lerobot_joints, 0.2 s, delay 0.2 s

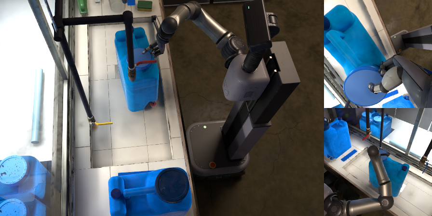R joints 110 52 106 105 96 101 42, 502 -148 344, 83 18 -53, -52 -11 -85, 5, tips 7 12 103, 17 29 60, 5 30 62, -8 28 57. Torso joints 786. Camera 596 772 1566, -9 -45 -89, -99 12 4
{"j1.pos": 109.6, "j2.pos": 51.9, "j3.pos": 105.7, "j4.pos": 104.6, "j5.pos": 95.9, "j6.pos": 101.3, "j7.pos": 42.1, "grip.pos": 6, "thumb_x.pos": 6.6, "thumb_y.pos": 11.8, "thumb_z.pos": 103.3, "index_x.pos": 16.8, "index_y.pos": 29.4, "index_z.pos": 60.3, "middle_x.pos": 5.5, "middle_y.pos": 29.8, "middle_z.pos": 61.8, "ring_x.pos": -7.7, "ring_y.pos": 27.6, "ring_z.pos": 56.7, "t1.pos": 786.4}

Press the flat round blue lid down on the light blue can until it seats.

{"j1.pos": 108.9, "j2.pos": 51.7, "j3.pos": 104.9, "j4.pos": 106.3, "j5.pos": 95.4, "j6.pos": 100.0, "j7.pos": 43.7, "grip.pos": 6, "thumb_x.pos": 7.0, "thumb_y.pos": 11.7, "thumb_z.pos": 103.4, "index_x.pos": 17.0, "index_y.pos": 29.4, "index_z.pos": 61.1, "middle_x.pos": 3.2, "middle_y.pos": 30.2, "middle_z.pos": 59.3, "ring_x.pos": -7.7, "ring_y.pos": 27.6, "ring_z.pos": 56.5, "t1.pos": 786.3}
